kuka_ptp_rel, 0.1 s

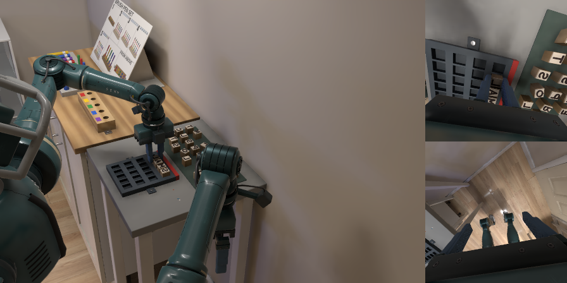R joints 101 18 -72 80 -83 113 -115, 478 -65 169, 0 0 -100, 0 -100 0, 110. L joints -10 107 6 110 -76 80 -48, 368 436 30, 0 0 -100, 93 36 0, 23. Torso joints 299. Base. Camera 359 -667 837, 14 82 -56, 99 -14 3

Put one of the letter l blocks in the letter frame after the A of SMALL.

R: PTP_REL {A1 0.00, A2 0.04, A3 0.01, A4 0.07, A5 0.01, A6 0.00, A7 0.03}
L: PTP_REL {A1 0.08, A2 -0.02, A3 -0.04, A4 0.05, A5 -0.02, A6 0.03, A7 0.04}
L: GRIP(37.9)
